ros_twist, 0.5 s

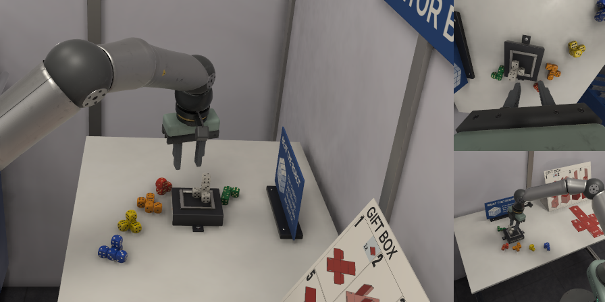R 562 -328 126, 17 6 -98, -56 82 -4, 36. Base. Camera -645 -651 843, 86 17 -48, 24 -97 9

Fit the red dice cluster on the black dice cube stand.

twist: {linear: {x: 0.054, y: 0.088, z: -0.056}, angular: {x: -0.15, y: 0.17, z: 0.68}}
gripper: {position: 0.036}
cmd_vel: {linear: {x: 0.000, y: 0.000}, angular: {z: 0.000}}
